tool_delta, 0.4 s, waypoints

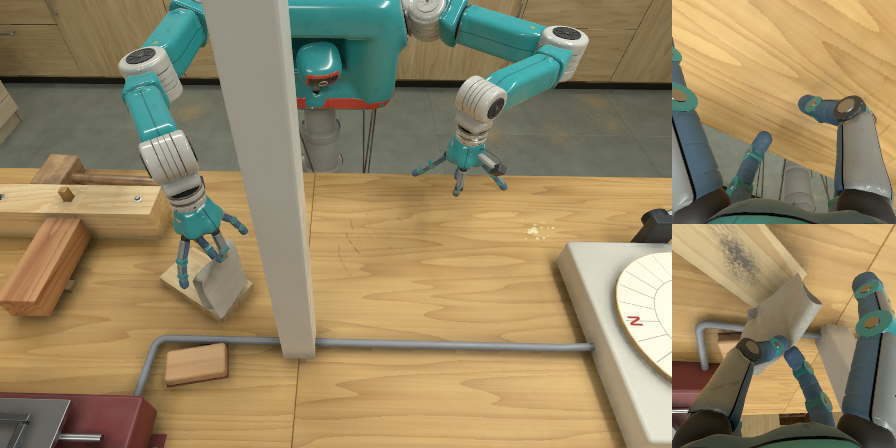R -226 636 473, 14 98 -14, 82 -20 -54, 0, tips 0 -4 123, 75 0 122, 0 9 122, -75 0 122. L 267 663 691, 1 100 0, -25 0 -97, 38, tips 0 26 123, 96 0 109, 0 -26 123, -95 0 110. Camera 1642, 0 76 65, 100 0 0

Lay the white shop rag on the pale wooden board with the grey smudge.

R503405559510502500500t500513491i500500500m500482489r499500500 L500500500500500500501t500499500i499500500m500500500r498500498
